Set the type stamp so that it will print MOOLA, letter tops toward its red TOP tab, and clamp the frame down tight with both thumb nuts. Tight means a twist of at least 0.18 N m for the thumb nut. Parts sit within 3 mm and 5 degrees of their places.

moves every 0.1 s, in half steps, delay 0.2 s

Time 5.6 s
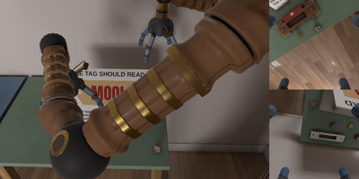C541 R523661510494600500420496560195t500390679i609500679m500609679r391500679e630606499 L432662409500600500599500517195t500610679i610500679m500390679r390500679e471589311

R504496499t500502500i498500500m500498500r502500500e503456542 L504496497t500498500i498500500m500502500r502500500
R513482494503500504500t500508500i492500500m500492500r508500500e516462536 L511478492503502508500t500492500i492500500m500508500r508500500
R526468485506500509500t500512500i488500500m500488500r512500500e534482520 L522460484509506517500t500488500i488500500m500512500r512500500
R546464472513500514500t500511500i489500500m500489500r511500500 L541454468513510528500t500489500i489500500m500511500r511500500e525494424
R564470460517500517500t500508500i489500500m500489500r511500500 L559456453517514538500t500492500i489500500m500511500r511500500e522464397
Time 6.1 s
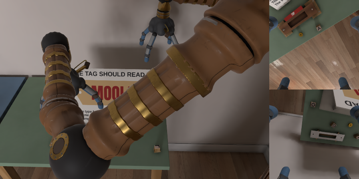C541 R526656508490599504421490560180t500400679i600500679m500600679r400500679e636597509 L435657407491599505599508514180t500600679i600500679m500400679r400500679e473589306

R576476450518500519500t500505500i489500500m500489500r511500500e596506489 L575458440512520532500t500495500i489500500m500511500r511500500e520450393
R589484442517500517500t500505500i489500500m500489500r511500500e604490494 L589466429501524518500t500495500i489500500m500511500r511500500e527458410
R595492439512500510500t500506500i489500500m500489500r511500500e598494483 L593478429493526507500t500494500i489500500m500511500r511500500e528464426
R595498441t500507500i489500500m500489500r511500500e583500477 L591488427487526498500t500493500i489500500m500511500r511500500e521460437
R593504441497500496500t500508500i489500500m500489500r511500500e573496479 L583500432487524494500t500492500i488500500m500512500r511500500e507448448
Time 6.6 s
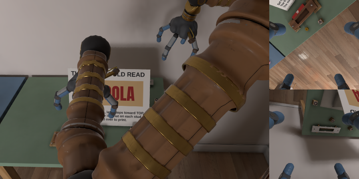C541 R546651495475595518424469557157t500409679i585500679m500585679r415500679e665599504 L454648391472595514596529496157t500591679i586500679m500414679r414500679e482579277

R593508441495500493500t500508500i489500500m500489500r511500500 L573512440489520496500t500492500i488500500m500512500r512500500e505452459
R593510441492500487500t500509500i489500500m500489500r511500500 L553522456492514499500t500491500i488500500m500512500r512500500e511476472
R593516439489500482500t500509500i489500500m500489500r512500500 L534528472496508501500t500491500i488500500m500512500r512500500e513496483
R586522446489500484500t500509500i488500500m500488500r512500500 L518522485498504500500t500491500i488500500m500512500r512500500
R574526457492500487500t500509500i488500500m500488500r512500500 L507510495t500491500i488500500m500512500r512500500
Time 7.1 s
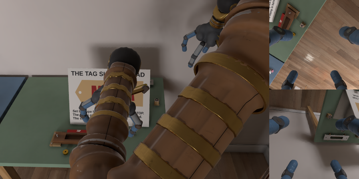C541 R575654476483598513422478559125t500423679i568500679m500568679r433500679e684597498 L472652377474596512594528478124t500577679i567500679m500433679r433500679e487571266

R553528468494500491500t500510500i489500500m500489500r511500500 Lt500490500i488500500m500512500r512500500
R533532482t500511500i494500500m500495500r506500500 Lt500489500i488500500m500512500r512500500
R517524491t500512500i496500500m500496500r504500500 Lt500488500i487500500m500512500r512500500
R507510495t500507500 Lt500488500i487500500m500512500r513500500
R504502497500500500500t500506498i488500497m500488497r512500497 Lt500488500i487500500m500513500r513500500
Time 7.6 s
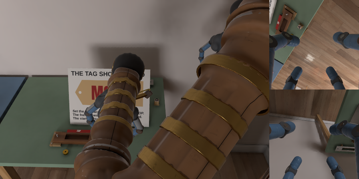C541 R585661469487599510421483560100t500438679i556500679m500557679r444500679e693594495 L472653377474596511594528478094t500563679i551500679m500449679r449500679e487571265

Rt500503500i499500500m500499500r501500500 Lt500487500i487500500m500513500r513500500
Rt500505499i495500499m500495499r505500499 Lt500487500i487500500m500513500r513500500
Rt500502501i505500501m500505501r495500501 Lt500487500i494500500m500506500r506500500
R504498501 Lt500487499i495500499m500506499r506500499
L504498499m500502499r502500499
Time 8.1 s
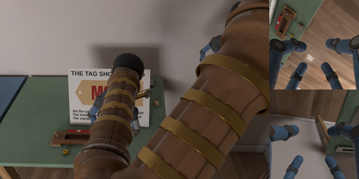C541 R585661469487599510421484560087t500445678i551500678m500551678r449500678e693594495 L472653377475596511594527478057t500543679i533500679m500466679r466500679e487571265

Lt500495498i488500496m500512496r512500496
L504498497t500499500i499500500m500501500r501500500
Lt500499500i498500499m500502499r502500499
Lt500492497i492500496m500509496r509500496
Lt500499501i503500501m500498501r498500501 B501499499
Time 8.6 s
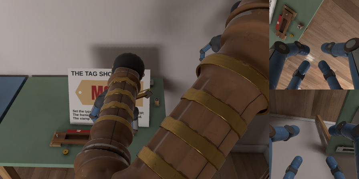C541 R585661469487599510421484560090t500445679i554500679m500555679r446500679e693594495 L472653376475596511594527478043t500534678i528500678m500472678r472500678e487571265

Lt500499500i499500500m500501500r501500500 B505492495
Lt500496499i495500498m500505498r505500498 B513481489
Lt500501500i502500501m500498501r498500501 B521469482
Lt500500501i505500502m500495502r495500502 B527460477
B530454474
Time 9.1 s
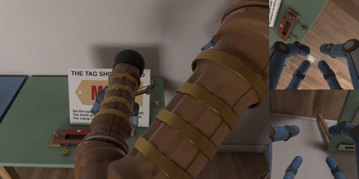C541 R590660478488599511423483562090t500445679i554500679m500555679r446500679e699594502 L474653388475596513593528475032t500528677i523500676m500477676r477500676e485571279

B530454473
B528458475
B523466480
R499494482 B515477486
B506490493
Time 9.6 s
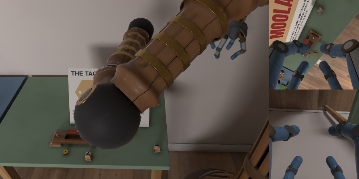C541 R609661512488599511430484570090t500445679i554500679m500555679r446500679e718594521 L485653435476596514590527466041t500531679i530500679m500470679r470500679e484571319

hold
hold
hold
hold
hold
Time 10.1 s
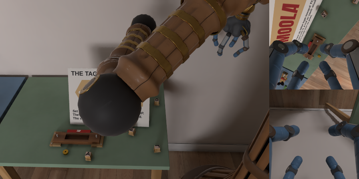C541 R609660510489599512430483570090t500445679i554500679m500555679r446500679e720594522 L484653434476596515590528465041t500531679i530500679m500470679r470500679e484571323

hold
hold
hold
hold
hold
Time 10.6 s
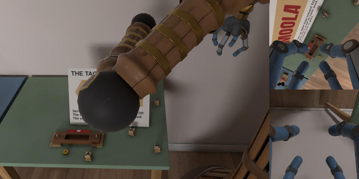C541 R610661512488599512430484570090t500445679i554500679m500555679r446500679e720594522 L485653436476596515590527465041t500531679i530500679m500470679r470500679e484571323

R500504500 L500504500
R502512502e498514500 L502512502e499514504
R502522502e498526500 L504522501e498526502
R502532500e498536502 L504530499e498534500
R504540497e500540500 L502536498e498540500
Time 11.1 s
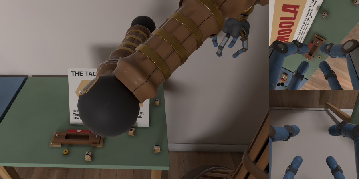C541 R609664512489599512430484570090t500445679i554500679m500555679r446500679e720597522 L485656435476596515590527465041t500531679i530500679m500470679r470500679e484574323

R504546497e500542500 L502546498e500546502
R502550498e500542498 L502552498e503548504
R502546498e498540498 L502546498e500544502
R502540500e498540500 L502538500e498540502
R502538500e498540500 L502538500e498540502
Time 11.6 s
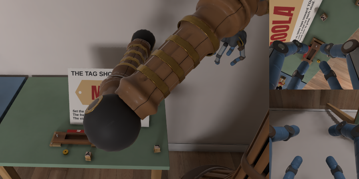C541 R609678512489599512430484570090t500445679i554500679m500555679r446500679e720608522 L485670435476596515590527465041t500531679i530500679m500470679r470500679e484586323

R502536500e498540500 L504536499e498538502
R502534498e498538502 L504534497e498538502
R502538498e498540502 L502536498e498540502
R502540500e500542500 L502540498e498542502
R502542500e500542500 L502542500e498542502
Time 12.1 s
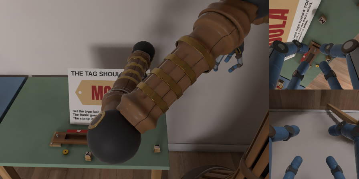C541 R609688512489599512430484570090t500445679i554500679m500555679r446500679e720619522 L485680435476596515590527465041t500531679i530500679m500470679r470500679e484597323

R502538500e498540500 L502538500e498540502
R502538498e498540500 L502536500e498540502
R502538498e500540500 L502538498e500540502
R502538500e500540500 L502538498e500540502
R502536500e500538500 L502536500e498540502
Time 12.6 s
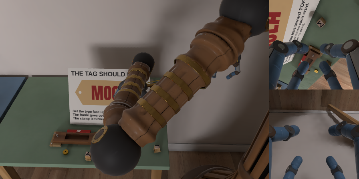C541 R609699512489599512430484570090t500445679i554500679m500555679r446500679e720631522 L485691435476596515590527465041t500531679i530500679m500470679r470500679e484608323

R504536497e498538502 L502534500e498538502
R502538498e498540502 L504536497e498540502
R502540500e498542500 L504540497e498540502
R502538500e500542500 L502540500e498540502
R502532500e500540500 L502532500e498538502
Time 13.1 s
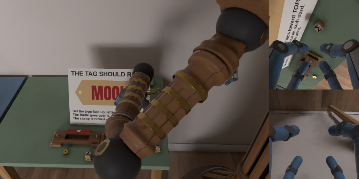C541 R609710512489599512430484570090t500445679i554500679m500555679r446500679e720642522 L485702435476596515590527465041t500531679i530500679m500470679r470500679e484619323

R502524500e498536502 L502522500e496534501
R502514500e498522502 L502512498e496520501
L502504500
hold
R504502497
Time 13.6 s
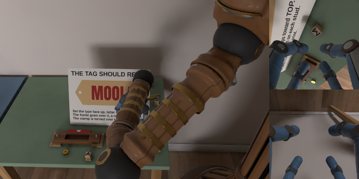C541 R609715512488599512430483570090t500445679i554500679m500555679r446500679e720649522 L485708435476596515590527465041t500531679i530500679m500470679r470500679e484626323

hold
hold
L506518509495500493500
L509538519489500484500
L508548523486500476500
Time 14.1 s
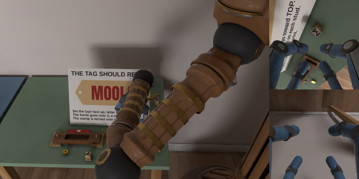C541 R610716512489599512430484570090t500445679i554500679m500555679r446500679e720649522 L485709436479597513590525465041t500531679i530500679m500470679r470500679e483627325

L510548521483500473500
L509540515486500478500
L506528509491500485500
L503512504497500492500
hold
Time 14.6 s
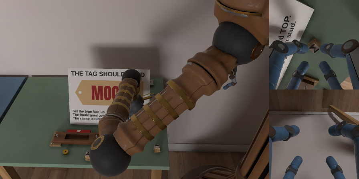C541 R609716512489599512430484570090t500445679i554500679m500555679r446500679e720649522 L488722441500600500593500463041t500531679i530500679m500470679r470500679e478632339

hold
L502500500
R500500500 L502500500
hold
hold
L502500500
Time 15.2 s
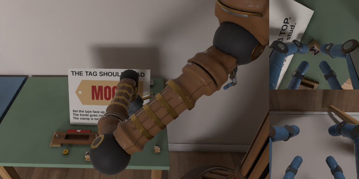C541 R609716512489599512430484570090t500445679i554500679m500555679r446500679e720649522 L488722441500600500593500463041t500531679i530500679m500470679r470500679e478632339

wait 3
L502516498500504500500
L500534498500506500500
L502538498500504500500
L502534498e501508508
L502524500
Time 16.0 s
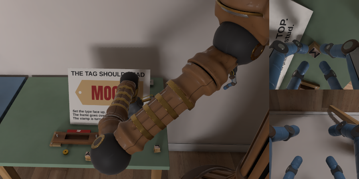C541 R609716512489599512430484570090t500445679i554500679m500555679r446500679e720649522 L488728441500600500592500460041t500531679i530500679m500470679r470500679e478634340

L500512498
L502504498
hold
hold
Lt500498500i498500500m500502500r502500500
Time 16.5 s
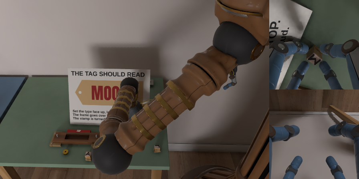C541 R609716512489599512430484570090t500445679i554500679m500555679r446500679e720649522 L488732441500600500592500460041t500531679i530500679m500470679r470500679e479635340

Lt500496500i496500500m500504500r505500500
Lt500496500i495500500m500505500
Lt500496500i495500500m500505500r505500500
Lt500496500i495500500m500505500r505500500
Lt500496500i495500500m500505500r505500500
Lt500496500i495500500m500505500r505500500
